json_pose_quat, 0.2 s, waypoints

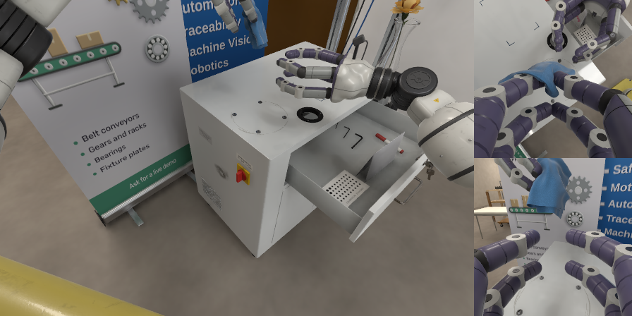R 900 82 1049, 22 97 -7, 97 -22 -3, 40, tips 29 -33 234, 29 33 234, -29 33 234, -29 -33 235. L 896 232 1180, 16 -44 -88, -94 -34 0, 0, tips 30 10 236, 29 -16 236, -29 -12 235, -29 8 235. Camera 149 23 1402, 67 20 -71, 29 -96 0
{"right": {"position": [0.900, 0.082, 1.049], "rotation": [0.435, -0.577, -0.448, -0.527], "gripper": 0.040, "thumb": [0.029, -0.033, 0.234], "index": [0.029, 0.033, 0.234], "middle": [-0.029, 0.033, 0.234], "ring": [-0.029, -0.033, 0.235]}, "left": {"position": [0.896, 0.232, 1.180], "rotation": [0.138, 0.795, -0.557, 0.197], "gripper": 0.000, "thumb": [0.030, 0.010, 0.236], "index": [0.029, -0.016, 0.236], "middle": [-0.029, -0.012, 0.235], "ring": [-0.029, 0.008, 0.235]}}

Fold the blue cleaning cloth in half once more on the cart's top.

{"right": {"position": [0.908, 0.113, 1.039], "rotation": [0.416, -0.594, -0.378, -0.576]}, "left": {"thumb": [0.029, -0.007, 0.228], "index": [0.029, 0.009, 0.225], "middle": [-0.029, 0.011, 0.225], "ring": [-0.029, -0.015, 0.224]}}
